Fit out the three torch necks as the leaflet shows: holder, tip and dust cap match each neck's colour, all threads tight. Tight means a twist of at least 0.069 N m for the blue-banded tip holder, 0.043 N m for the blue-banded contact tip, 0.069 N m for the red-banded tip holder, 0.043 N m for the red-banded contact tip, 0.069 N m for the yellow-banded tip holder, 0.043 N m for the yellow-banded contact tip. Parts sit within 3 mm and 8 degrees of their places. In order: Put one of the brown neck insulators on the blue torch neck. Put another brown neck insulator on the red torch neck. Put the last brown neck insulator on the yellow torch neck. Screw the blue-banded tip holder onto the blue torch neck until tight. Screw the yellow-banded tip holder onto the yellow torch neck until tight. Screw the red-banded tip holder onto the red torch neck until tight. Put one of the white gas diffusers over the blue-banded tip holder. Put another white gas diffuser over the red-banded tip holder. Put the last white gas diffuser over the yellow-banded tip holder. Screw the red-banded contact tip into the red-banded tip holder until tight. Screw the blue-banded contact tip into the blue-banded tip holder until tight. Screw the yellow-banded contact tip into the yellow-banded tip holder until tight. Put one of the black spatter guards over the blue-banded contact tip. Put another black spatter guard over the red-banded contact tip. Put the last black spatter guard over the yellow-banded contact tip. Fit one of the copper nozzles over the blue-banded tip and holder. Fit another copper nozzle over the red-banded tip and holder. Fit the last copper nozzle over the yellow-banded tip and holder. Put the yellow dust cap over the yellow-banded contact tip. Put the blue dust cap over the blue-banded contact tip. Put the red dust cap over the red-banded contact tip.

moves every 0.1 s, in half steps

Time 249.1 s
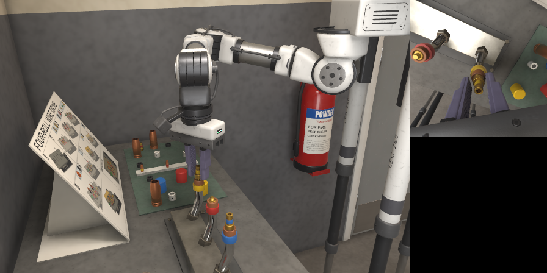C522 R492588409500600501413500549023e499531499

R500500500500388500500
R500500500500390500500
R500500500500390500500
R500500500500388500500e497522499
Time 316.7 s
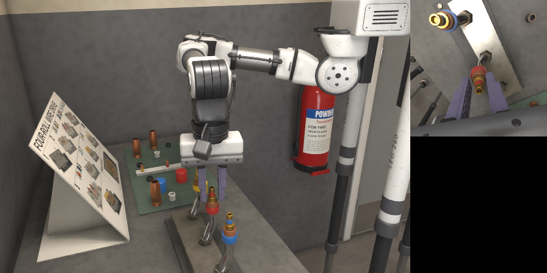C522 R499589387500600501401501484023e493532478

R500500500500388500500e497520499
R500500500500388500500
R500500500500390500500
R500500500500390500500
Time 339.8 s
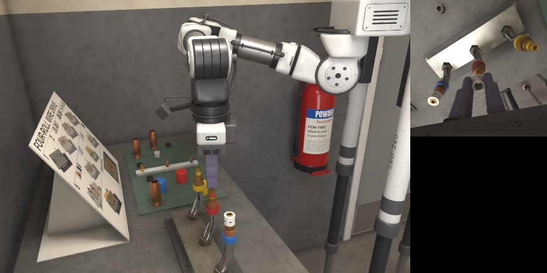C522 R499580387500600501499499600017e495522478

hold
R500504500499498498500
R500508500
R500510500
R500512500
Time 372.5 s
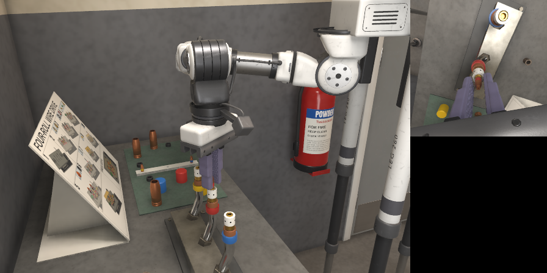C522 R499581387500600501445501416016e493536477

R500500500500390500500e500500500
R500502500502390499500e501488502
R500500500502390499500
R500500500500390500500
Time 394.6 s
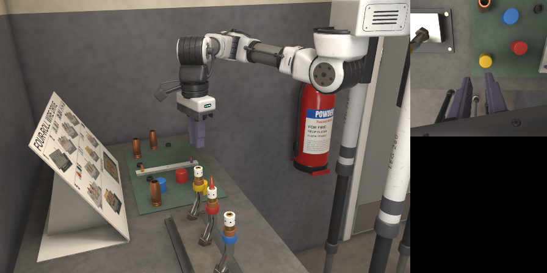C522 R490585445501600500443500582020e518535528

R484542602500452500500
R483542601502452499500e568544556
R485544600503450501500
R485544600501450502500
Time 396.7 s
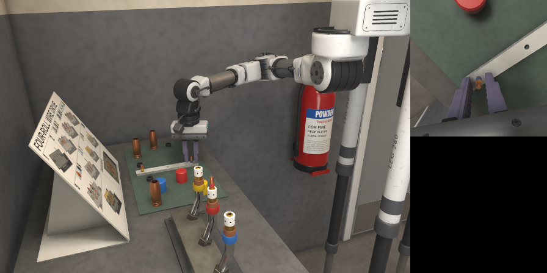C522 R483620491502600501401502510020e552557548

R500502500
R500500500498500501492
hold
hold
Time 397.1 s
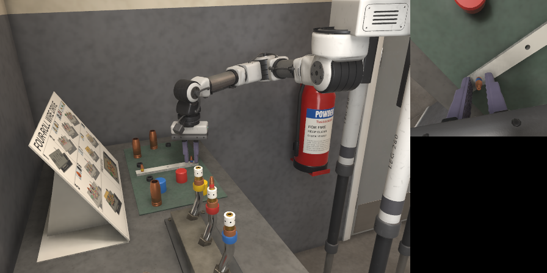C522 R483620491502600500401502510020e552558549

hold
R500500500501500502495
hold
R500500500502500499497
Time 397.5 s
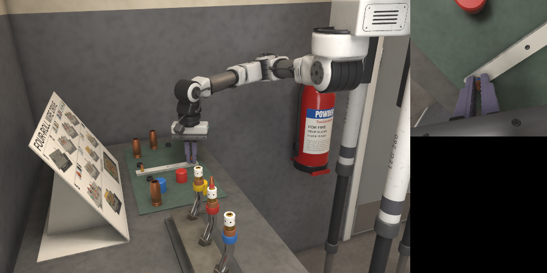C522 R483620491501600500401501510009e553557549

hold
R498500501500500500497
hold
R500500500500500500497
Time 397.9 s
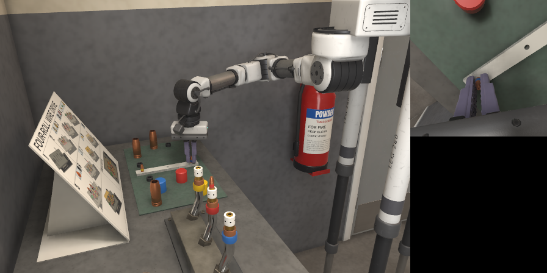C522 R483620491501600501401501510008e552557549

hold
hold
R501476497
R502450490500498500500
R506434466500490500500
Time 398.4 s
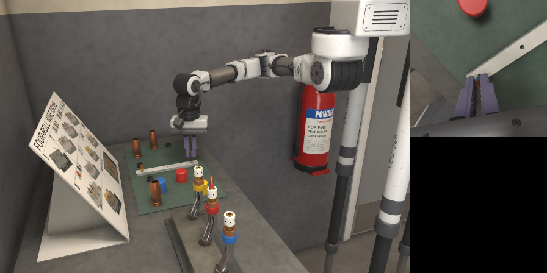C522 R484613489501600501400501509008e551555549

R512430441500480500500
R516438420500470500500
R518448410499460498500
R518458406499456498500e434486467
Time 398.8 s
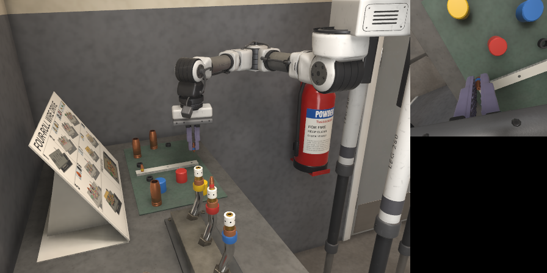C522 R486601474501600501401501488008e541547545

R517464404500456500500
R518466401498456501500
R518464401499456498500
R518464401499456498500
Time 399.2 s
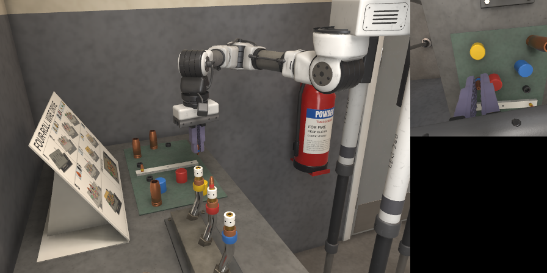C522 R491592450501600501412502452008e525543535

R518466401500456500500
R519466403498456501500
R519464403498456501500
R518464401499456498500e437484412
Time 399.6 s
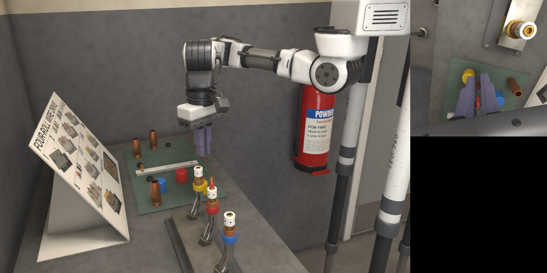C522 R495584428500600501433501426008e510538519

R518466401499456498500e443486410
R518466401500458500500e449482405
R518466401498458501500
R518466401498456501500e468464407
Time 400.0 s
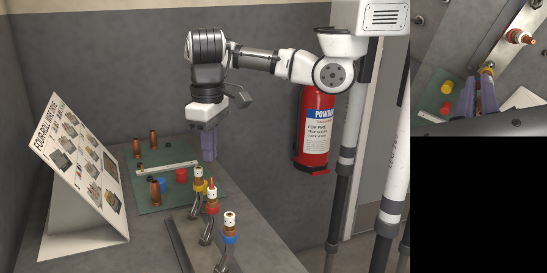C522 R499577406501600501460501408008e498534498

R519466403500456500500e478446405
R519466403500456500500e482456400
R518466401500456500500
R517474399500456500500
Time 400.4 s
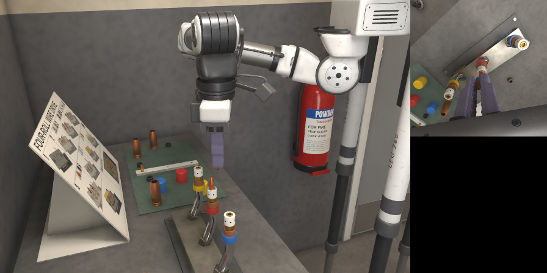C522 R502570388501600502489502401008e494526476

R517486399498456501500
R518514410498456501500
R515538427498458501500
R508548456499466498500
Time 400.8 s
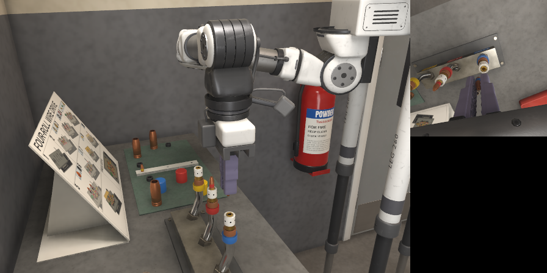C522 R506574367500600501525501403008e493527457

R503546483499476498500
R500528496498488501500
hold
hold
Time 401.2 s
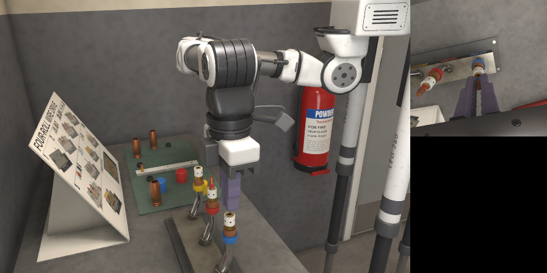C522 R506578366500600501532501405008e493531455

hold
R498502501
R498504501
R501508502
R501508502
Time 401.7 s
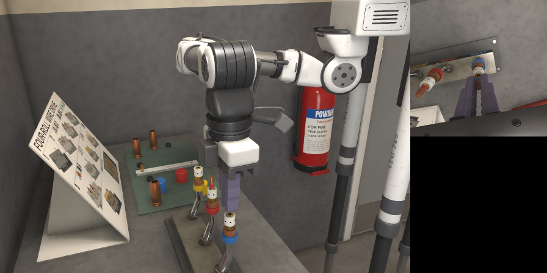C522 R506579366500600501532501405008e493531455

R500506500
R500506500
hold
hold
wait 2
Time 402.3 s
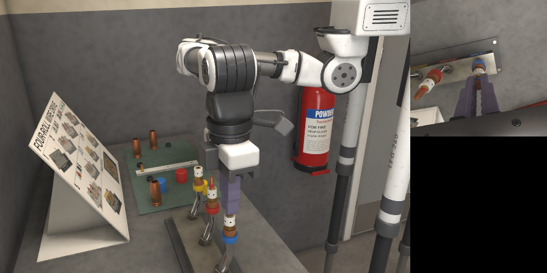C522 R506580366500600501532501405008e492532455

R500502500500546500500
R500502500500592500500
R500502500500610500500
R500502500500610500500
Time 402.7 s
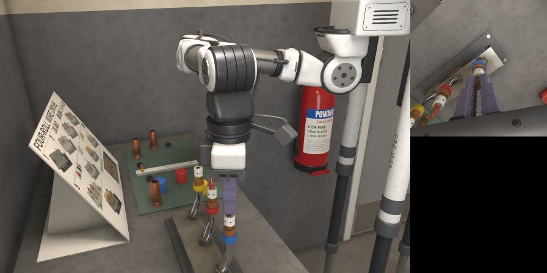C522 R506580366500600501479501402008e493529455

R500502500500610500500
R500502500500612500500
R500502500500612500500
R500502500502610499500
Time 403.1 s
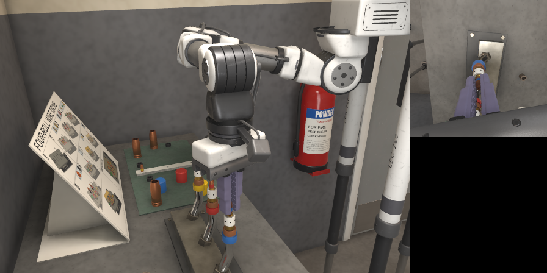C522 R506580366500600500413500450008e494525456

R500502500502610499500
R501502502500612500500
R501502502500612500500
R501502502502612499500
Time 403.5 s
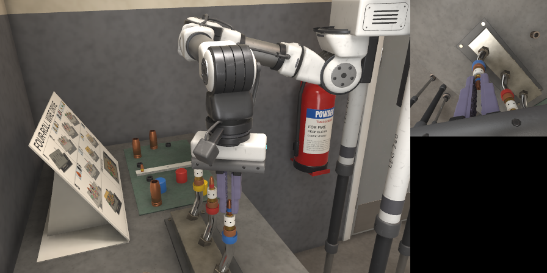C522 R506580366500600500405500531008e495520456

R501502502502610499500
R501502502502610499500e507480497
R501502502502612499500e505488497
R501502502500612500500e499506498
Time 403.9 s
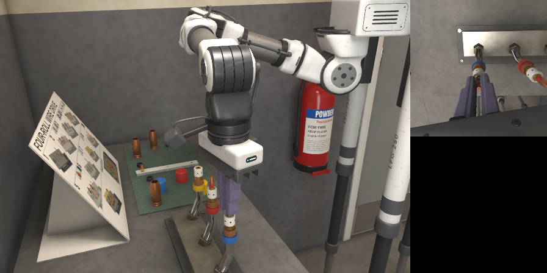C522 R506580366501600500459500591008e496515456

R501502502500610500500
R500502500502610499500e503492496
R500502500502612499500e498506496
R500502500500612500500
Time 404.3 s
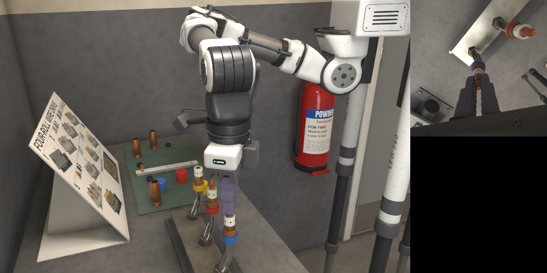C522 R506580366500600501540499592008e496516456

R500502500500612500500
R500502500503604501510e507478497
R500502500502564499508
R500502500500522500500
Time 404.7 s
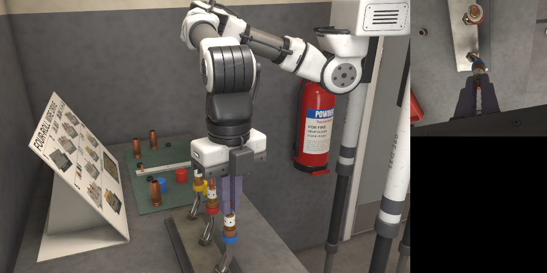C522 R506580366501600501589499545009e498512456

hold
R500500500500500500500
hold
hold
R499500498500454500500
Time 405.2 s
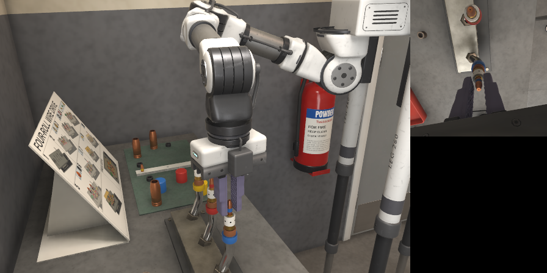C522 R506581366501600501590499543016e498512456

R501500497500408500500
R500500500500390500500
R500498500500390500500
R500500500500390500500
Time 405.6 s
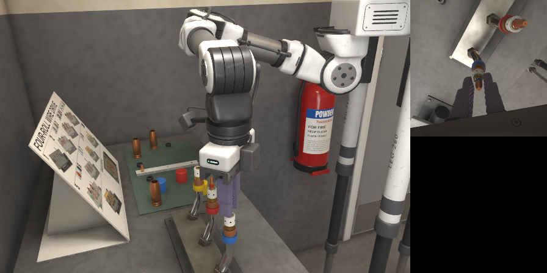C522 R506581366500600501546499589016e496517456

R500500500499388498500
R500500500500388500500
R500500500498390501500e492530502
R500500500498390501500
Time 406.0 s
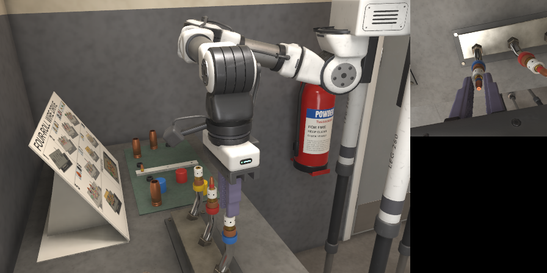C522 R506580366500600501455499589016e494523456

R500502500500390500500
R500500500500390500500
R500500500500390500500
R500500500500390500500
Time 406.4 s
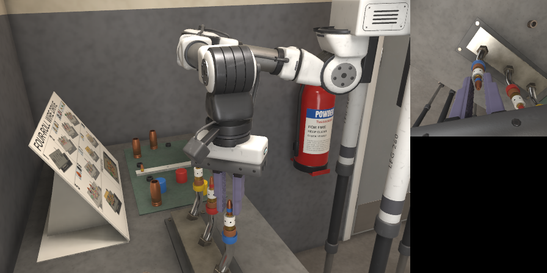C522 R506581366500600501404500528016e493527456

R500500500500388500500e496524497
R500500500500388500500
R500500500500390500500
R500500500500390500500
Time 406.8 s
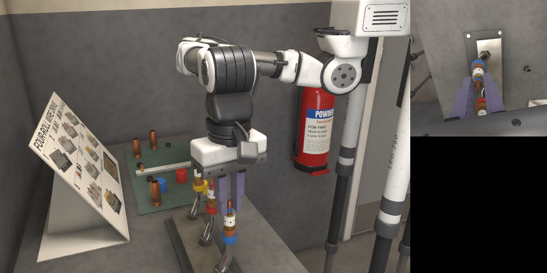C522 R506581366500600501410500457016e493532455

R500500500500390500500
R500500500500390500500
R500500500500390500500
R500500500500390500500e498518496
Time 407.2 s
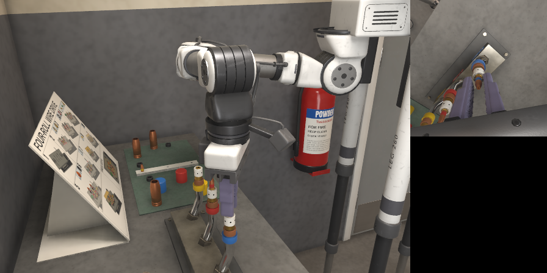C522 R506581366500600500481500402016e492534455

R500500500500388500500
R500500500500388500500
R499500498500390500500
R500500500500390500500
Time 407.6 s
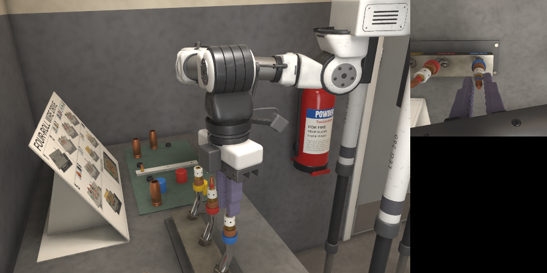C522 R506581366500600500560500420016e492537455

R500500500500390500500e499514498
R500500500500390500500
R502500499500396500500
R500500500501434502500
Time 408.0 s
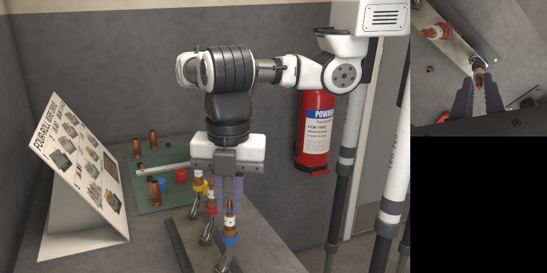C522 R506581366501600501599499488016e492539454

R500500500
hold
R500500500500500500493
hold
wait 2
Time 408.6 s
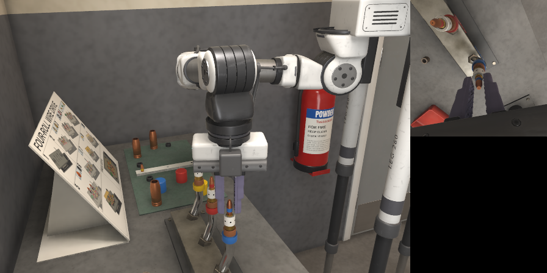C522 R506581366500600501600500499016e492539454

hold
R498500501500500500497
hold
R500500500500502500497
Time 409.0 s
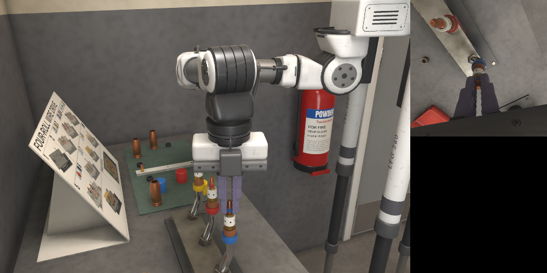C522 R506581366500600501600500499008e492539454

R500500500500502500497
R500500500500500500500
R498500501500500500497
hold
hold
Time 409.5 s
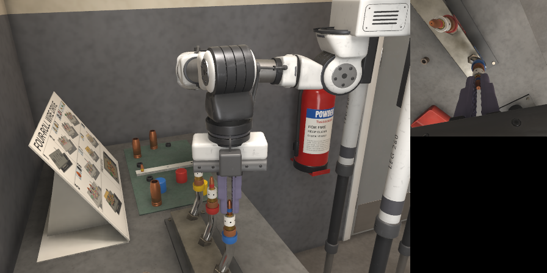C522 R506581366501600501600500498008e492539454

R500500500500546500500e501482502
R500500500500592500500e503462505
R500500500500608500500
R498500501500610500500
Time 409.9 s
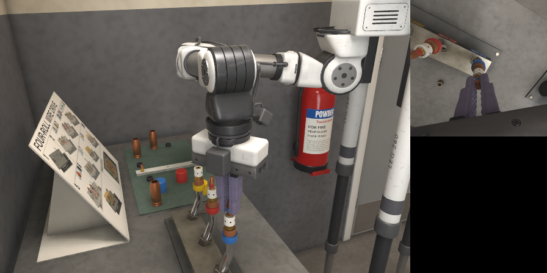C522 R506581366500600500579500439008e492534455

R498500501500610500500
R500500500500610500500
R500500500500612500500
R500500500500612500500
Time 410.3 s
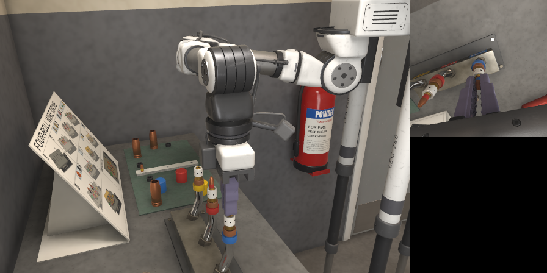C522 R506581366500600501507501400008e493531455

R500500500500610500500
R500500500500610500500
R500500500500610500500
R500500500500610500500
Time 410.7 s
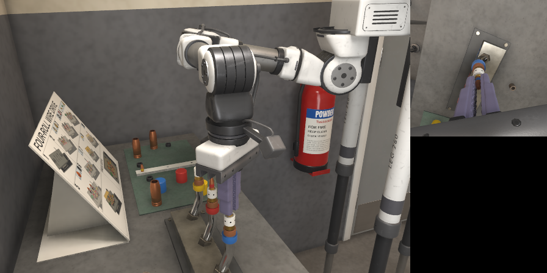C522 R506581366500600501432501427008e493526456

R500500500500612500500
R500500500500612500500e503490501
R500500500500610500500
R500500500500610500500
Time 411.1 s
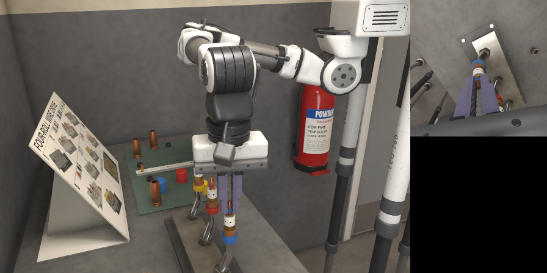C522 R506581366500600501400500501008e494523456

R500500500500610500500
R500500500500610500500
R500500500502610499500
R500500500502612499500
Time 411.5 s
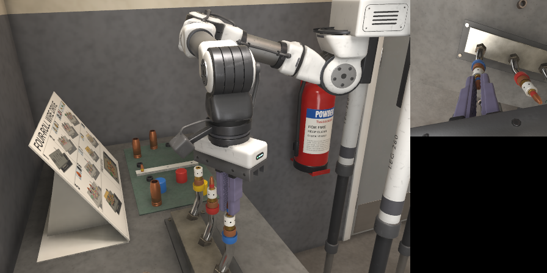C522 R506581366501600501433500575008e496518456

R500500500501612502500
R500500500501610502500e504488498
R498500501500610500500e496510500
R498500501500610500500e496512500
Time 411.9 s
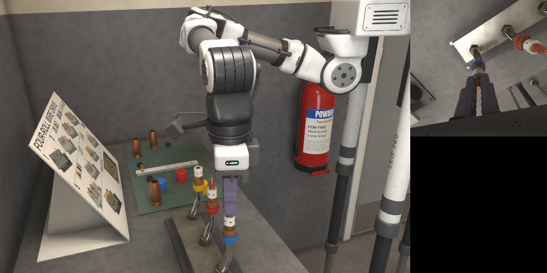C522 R506581366501600500510500599008e496515456

R498500501500610500500
R498500501503612501500
R498500501503612501500
R498500501500602500510
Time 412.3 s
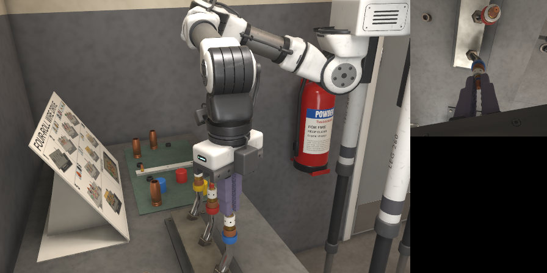C522 R506581366500600501580499560008e498511455

R498500501500564500508
hold
R498500501501504502500
hold
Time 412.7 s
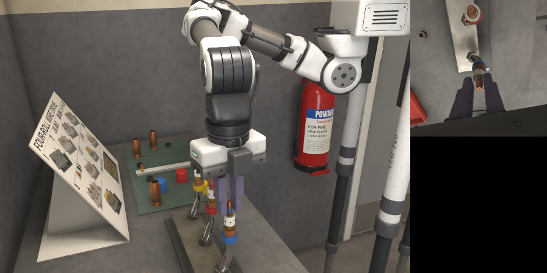C522 R505581366500600500590500543016e499509455

hold
hold
hold
R502500499500454500500
R502500499499408498500e486534502
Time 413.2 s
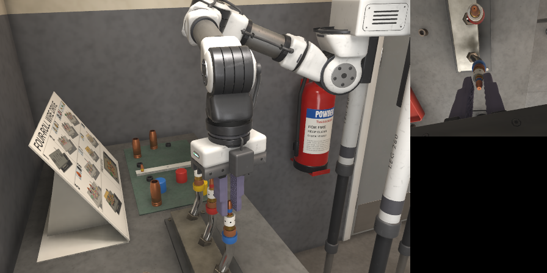C522 R506580366500600501584500555016e499510455

R500500500499390498500
R498500501500390500500
R501500502500390500500
R502500499500390500500
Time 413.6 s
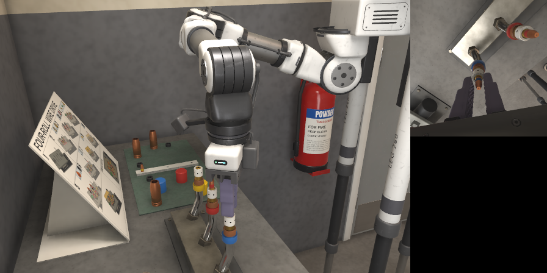C522 R506581366501600501517499599016e496517456

R500502500500390500500
R500502500500390500500
R500500500500390500500e493528499
R500498500498390501500
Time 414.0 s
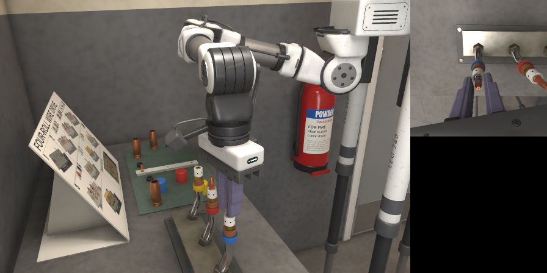C522 R506581366500600501439499579016e494522456

R500500500500390500500
R500500500500390500500
R502502499499390498500
R500502500500390500500
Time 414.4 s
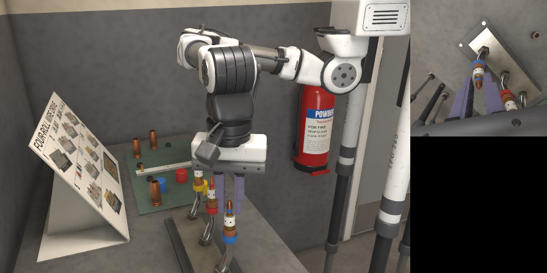C522 R506581366501600501400501508016e493527456

R498500501500388500500e496522497
R500500500500388500500
R500500500500390500500
R502500499500390500500
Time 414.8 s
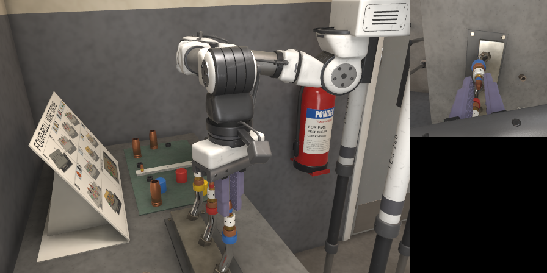C522 R506581366500600501427501432016e493531455

R500500500500390500500
R500500500500390500500e497520499
R500500500500390500500
R500500500500390500500
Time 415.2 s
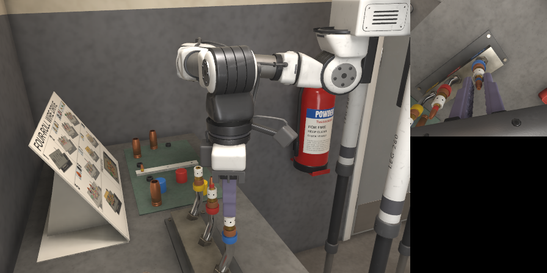C522 R506581366500600501501501400016e492535455

R500500500500390500500
R500502500500390500500
R500502500500390500500
R502500499500390500500e499518494
